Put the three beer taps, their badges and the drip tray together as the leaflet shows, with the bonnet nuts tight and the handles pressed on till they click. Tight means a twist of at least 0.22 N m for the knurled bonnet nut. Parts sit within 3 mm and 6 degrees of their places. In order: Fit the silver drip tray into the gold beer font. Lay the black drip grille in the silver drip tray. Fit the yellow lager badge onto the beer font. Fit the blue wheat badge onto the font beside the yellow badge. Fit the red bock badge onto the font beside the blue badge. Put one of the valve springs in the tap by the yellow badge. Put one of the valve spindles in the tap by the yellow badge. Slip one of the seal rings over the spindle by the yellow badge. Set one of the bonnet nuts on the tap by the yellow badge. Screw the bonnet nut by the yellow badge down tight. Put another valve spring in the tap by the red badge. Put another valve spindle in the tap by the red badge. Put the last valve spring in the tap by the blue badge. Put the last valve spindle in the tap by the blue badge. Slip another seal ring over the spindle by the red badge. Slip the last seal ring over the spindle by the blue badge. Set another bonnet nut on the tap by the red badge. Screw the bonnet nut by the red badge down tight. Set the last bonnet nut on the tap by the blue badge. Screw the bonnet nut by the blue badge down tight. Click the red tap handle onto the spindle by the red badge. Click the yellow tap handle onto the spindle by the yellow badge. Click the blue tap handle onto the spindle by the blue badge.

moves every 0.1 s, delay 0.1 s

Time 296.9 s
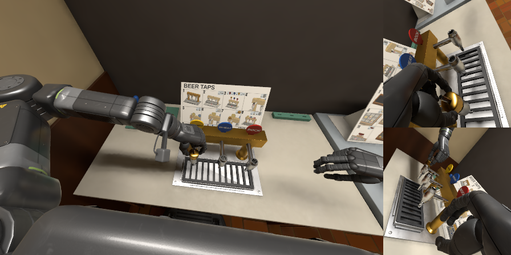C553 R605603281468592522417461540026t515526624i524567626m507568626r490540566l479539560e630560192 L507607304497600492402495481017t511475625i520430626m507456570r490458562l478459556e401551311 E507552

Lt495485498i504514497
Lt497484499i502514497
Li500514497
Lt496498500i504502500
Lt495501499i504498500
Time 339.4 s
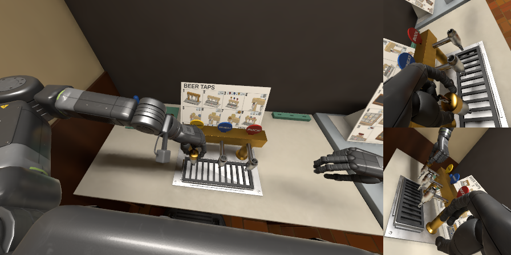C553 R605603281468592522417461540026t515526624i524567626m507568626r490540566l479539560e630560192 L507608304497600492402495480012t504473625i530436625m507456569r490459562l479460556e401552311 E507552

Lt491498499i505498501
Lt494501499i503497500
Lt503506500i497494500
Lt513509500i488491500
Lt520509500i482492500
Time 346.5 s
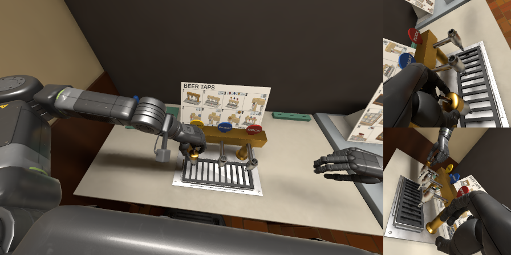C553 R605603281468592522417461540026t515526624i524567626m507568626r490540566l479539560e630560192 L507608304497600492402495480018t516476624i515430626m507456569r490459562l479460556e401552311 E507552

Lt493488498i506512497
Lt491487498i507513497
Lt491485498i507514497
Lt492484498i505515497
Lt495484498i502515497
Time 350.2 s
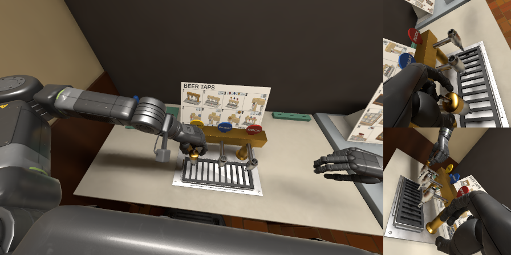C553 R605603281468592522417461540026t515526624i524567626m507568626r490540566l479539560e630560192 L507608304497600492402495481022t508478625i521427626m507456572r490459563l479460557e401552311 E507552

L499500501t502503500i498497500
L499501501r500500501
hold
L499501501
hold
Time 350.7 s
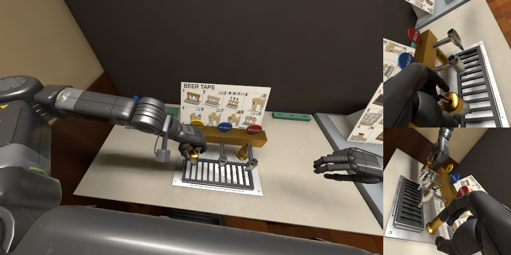C553 R605603281468592522417461540026t515526624i524567626m507568626r490540566l479539560e630560192 L507608304497600492402495481028t515482625i515423626m506457574r490460566l479461559e401552311 E507552

L499501501
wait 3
L499500500
L499501500
hold
hold
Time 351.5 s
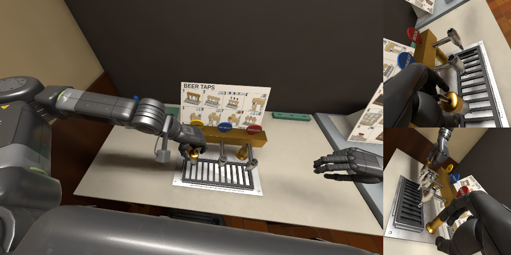C553 R605603281468592522417461540026t515526624i524567626m507568626r490540566l479539560e630560192 L507609304497600492402495481028t515482625i515423626m506457574r490460566l479461559e401552311 E507552

L499500501
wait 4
L499498501
L499497501
L499497501
L499498500
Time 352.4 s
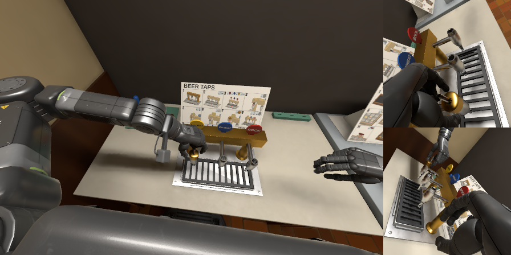C553 R605603281468592522417461540026t515526624i524567626m507568626r490540566l479539560e630560192 L507609304497600492402495481028t515482625i515423626m506457574r490460566l479461559e401552311 E507552

L499498500
hold
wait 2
Lt500494500i499507500
hold
Lt500494500i500507500
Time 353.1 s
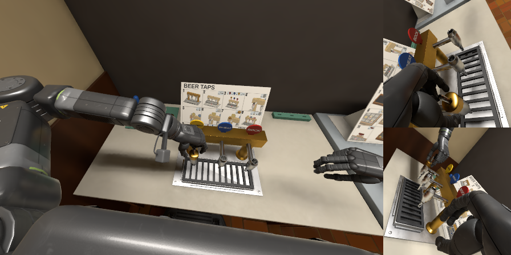C553 R605603281468592522417461540026t515526624i524567626m507568626r490540566l479539560e630560192 L507608304497600492402495481026t515481625i515424626m506457574r490460566l479461559e401552311 E507552

Lt500495499i500506499
Lt500499500i500504499
Lt500495499i501509498m500500499r500500499
Lt501490498i502513497m500500497r500500497l500500498
Lt501487497i502516496
Lt501487497m500500497r500500497l501500497
Lm500500497r500500497
Lm500500497l501499498
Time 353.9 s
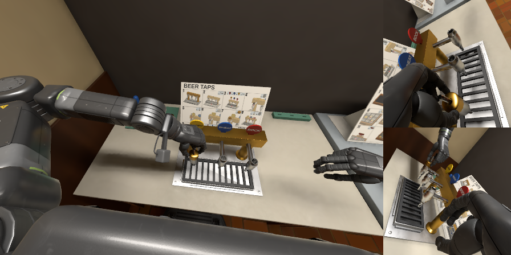C553 R604603281468592522417461540026t515526624i524567626m507568626r490540566l479539560e630560192 L507608304497600492402495481017t515476624i515430625m506457571r490460563l479460557e401552311 E507552

Lm500500497r500500497l500500498
hold
Lm500500497r500499497l500500498
hold
Lm500500497r500499498l500499498
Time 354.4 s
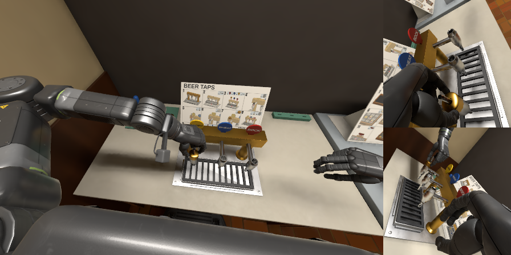C553 R604603281468592522417461540026t515526624i524567626m507568626r490540566l479539560e630560192 L507608304497600492402495481017t515476624i514430625m506457566r490460559l479460554e401552311 E507552

L499499501
hold
Lm500499499r500499499l500499499
hold
hold
Lm500499500r499499499
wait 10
L499499500500503500500
L499499500500510500500
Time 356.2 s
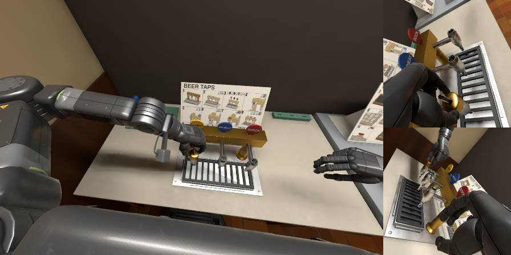C553 R604603281468592522417461540026t515526624i524567626m507568626r490540566l479539560e630560192 L507608304497600492402495481018t515476624i514430625m506455563r490458556l478458551e401552311 E507552

L499499501500515499500
L499499501500517499500
L499499500500517498500
L499499500501517499500
L499499500500517499500t497488497r500499500
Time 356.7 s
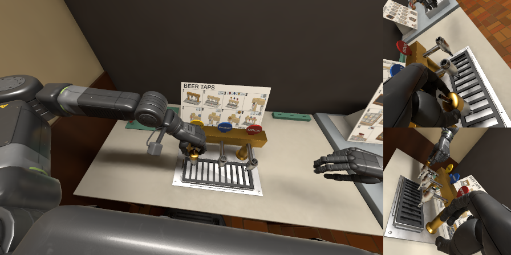C553 R604603281468592522417461540026t515526624i524567626m507568626r490540566l479539560e630560192 L508608303496600493400497506018t518476624i514430625m506455563r490458556l478458551e401552311 E507552

L499500500500517499500
L499500500500517499500
L499500501500515499500
L499500500500511499500t494488497
L499500500500508499500
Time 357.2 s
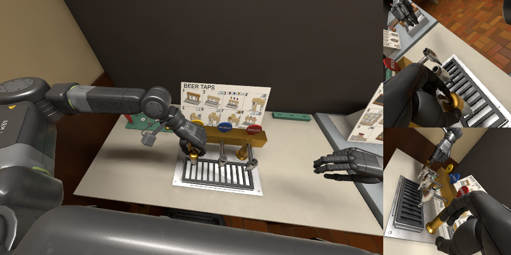C553 R604603281468592522417461540026t515526624i524567626m507568626r490540566l479539560e630560192 L508608302496600495405498532018t520475624i514430625m506455563r490457556l478458551e403554312 E507552

L499499501500507499500
L499499502500506500500t493489497i503516496
L499500502500506500500
L499500502500506499500
L499500502500506499500
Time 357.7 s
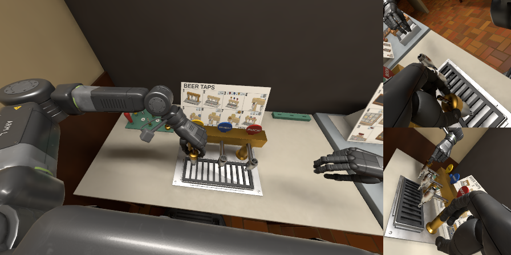C553 R605603281468592522417461540026t515526624i524567626m507568626r490540566l479539560e630560192 L508608301496600495409499542017t519475624i515431625m506455563r490457556l478458551e404555313 E507552

L499499501501506499500
L500499501501506500500t492489497
L500500502500506500500
L500500502500506500500
L499500501500506499500
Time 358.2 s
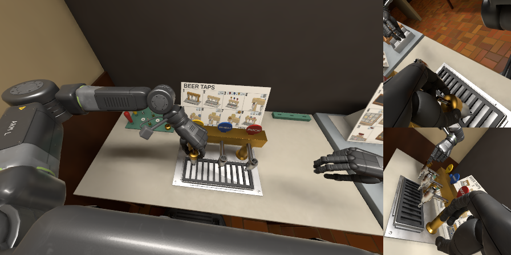C553 R605603281468592522417461540026t515526624i524567626m507568626r490540566l479539560e630560192 L508608301497600495413499550017t519475624i515432625m506455563r490457556l478458551e406556314 E507552

L499499501500506499500
L500499503500506499500
L500500502501506500500
L499500501501506500500
L499499502500506499500
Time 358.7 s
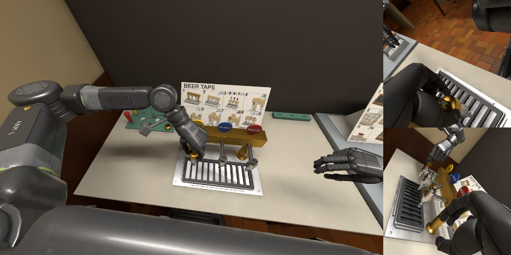C553 R605603281468592522417461540026t515526624i524567626m507568626r490540566l479539560e630560192 L508608299497600496419500558016t518475624i515433625m506455563r490457556l478458551e408557315 E507552

L499500502500508499500
L499500502501512499500
L499500501501516499500
L500500502501513499500t492489497i502511497
L500500503500507499500
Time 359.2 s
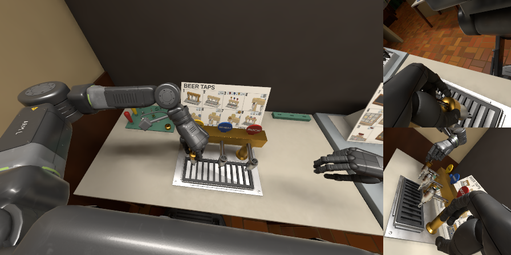C553 R605603281468592522417461540026t515526624i524567626m507568626r490540566l479539560e630560192 L507608298497600497431501572015t518475624i516437624m506455562r490457556l478458551e410559316 E507552

Li501508498
hold
hold
L501500503501509499500
L499500502501525498500
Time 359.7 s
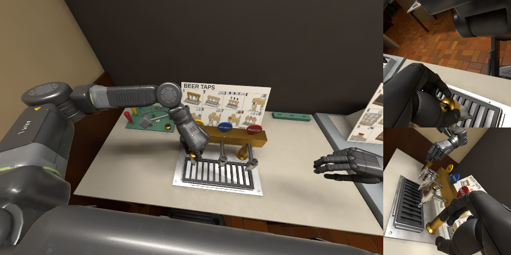C553 R605603281468592522417461540026t515526624i524567626m507568626r490540566l479539560e630560192 L507608298498600496434501575014t518475624i516437624m506455563r490457556l478458551e412560317 E507552

L498500502502539497500
L499500502501544497500i500505499
L499500502501545497500
L500500501501545497500
L500499501501545497500
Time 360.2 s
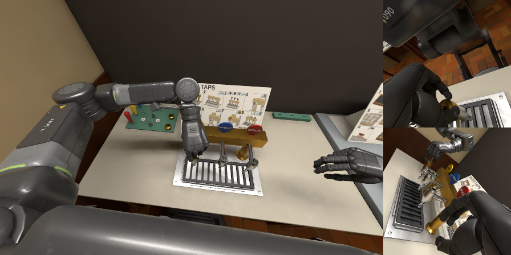C553 R605603281468592522417461540026t515526624i524567626m507568626r490540566l479539560e630560191 L503608296501600498493502600006t519470623i517442624m506455563r490457556l478458551e424562320 E507552

L501499501501545497500t497491498i501506498
L501499500501545497500
L500499499500500500500i500505499
L500499499t493494499
Li500503500
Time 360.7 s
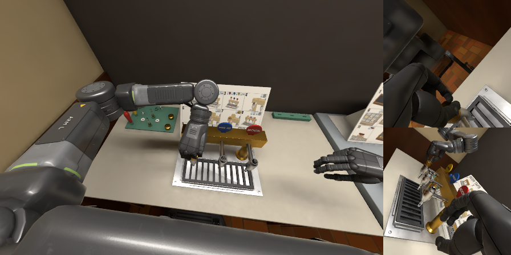C553 R604604281467592522417461540026t515526624i524567626m507568626r490540566l479539560e629560191 L499608296503600498534501594000t523464622i517447622m506455563r490457556l478458551e436563323 E507552

Lt495493498i501504499
Lt496492498i501504499
L500499500
Lt495496499i500501500m500500501r500500501
Lt494506501i498490502m500502504r500501502l500500502
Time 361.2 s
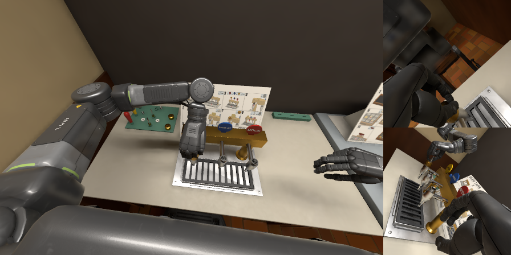C553 R605603281468592522417461540026t515526624i524567626m507568626r490540566l479539560e630560191 L500608297503600498530501595000t521462623i518449622m506455563r490457556l478458551e433564322 E507552

Lt495516502i498480503m500501506r500502505l501503505
Lt495518502i498478503m500501508r500502508l501502504
Lt494518501i499486501m500500506l500501503
Lt494514500m500500505r500501505l500500502
Lt495509499r500500502
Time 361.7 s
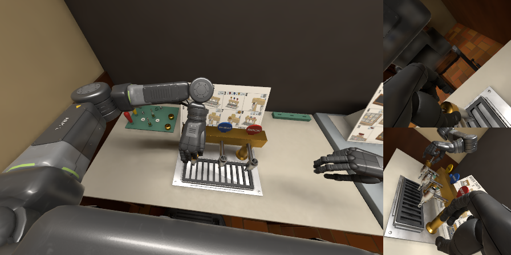C553 R604603281468592522417461540026t515526624i524567626m507568626r490540566l479539560e630560192 L500607297503600498530501595025t516481624i515426626m506456572r490459564l478460556e433564323 E507552

Lt499501500r500500501l500500502
Lt501496500
Ll501500502
Ll501500501
Lt501498500
hold
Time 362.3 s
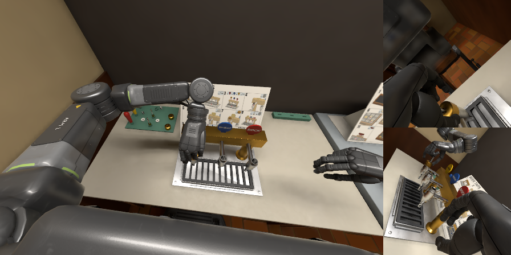C553 R604603281468592522417461540026t515526624i524567626m507568626r490540566l479539560e630560192 L500608297503600498530501596026t515481624i515425626m506456574r490460566l479461559e433564323 E507552

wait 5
L499500500
L499500499
hold
hold
hold
L500499501500492500500
L501499501499480501500
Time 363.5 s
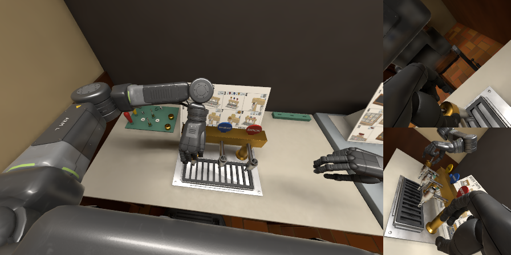C553 R604603281468592522417461540026t515526624i524567626m507568626r490540566l479539560e630560192 L500608296503600498529501596026t515481624i515425626m506456574r490460566l479461559e433564322 E507552

L501500502499470502500
L501500503499466502500
L500500503500466502500
L499500501500500500500
L500500501
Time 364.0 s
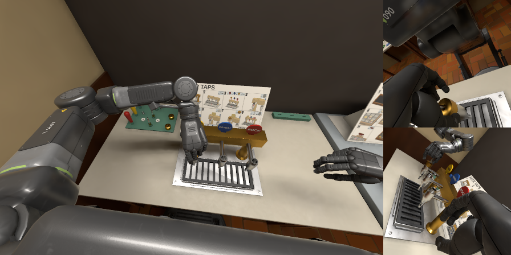C553 R605603281468592522417461540026t515526624i524567626m507568626r490540566l479539560e630560192 L502608298500600499481501598026t515481624i515425626m506455575r490460566l479461559e423566320 E507552

Lm500501500
hold
hold
L499500501500501500500
L500500501500508500500
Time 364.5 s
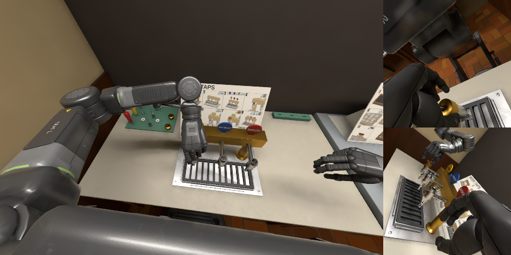C553 R604603281468592522417461540026t515526624i524567626m507568626r490540566l479539560e630560192 L502607297501600498496502600025t515481624i515425625m506456575r490460566l479461559e426566321 E507552

L500500501500516499500e515496504
L500499501500521499500m500500499
L499499501500522499500
L499500501500521499500e518493505
L498500500500520499500e516485505
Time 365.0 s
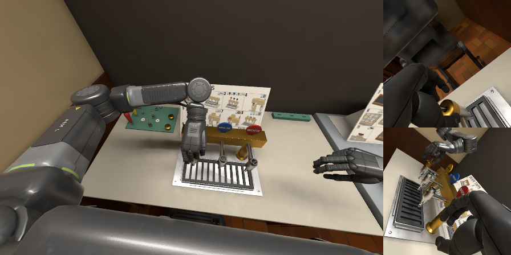C553 R604604281468592522417461540026t515526624i524567626m507568626r490540566l479539560e630560192 L501608297502600498524501597025t515481624i515425625m506456574r490460566l479461559e432565322 E507552

L499499500500513499500
Lt499500500m500500501
L499500500500501500500
Lt498500500
hold
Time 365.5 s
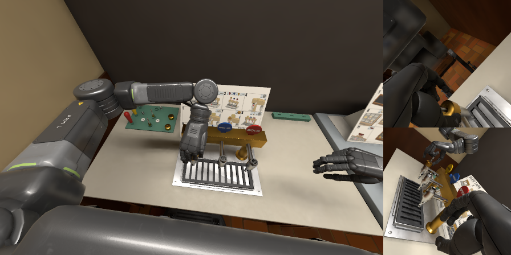C553 R604604281468592522417461540026t515526624i524567626m507568626r490540566l479539560e630560192 L500608297503600498538501592026t516481624i515425625m506457574r490460566l479461559e436562323 E507552

Li500505500
Lt499500500
Li500505500
Li500505500
Li500505500
Li500506500
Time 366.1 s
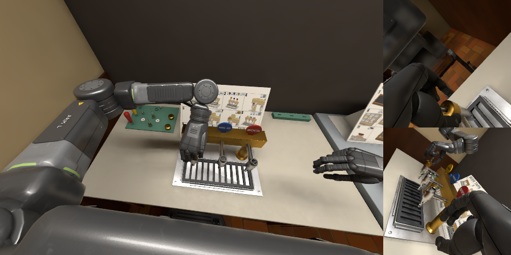C553 R604604281468592522417461540026t515526624i524567626m507568626r490540566l479539560e630560192 L500608297503600498538501592023t516482624i515431626m506457574r490460566l479461559e436562323 E507552

Li500506500
Li500506500
Li500506500
Li501506500
Li501506500
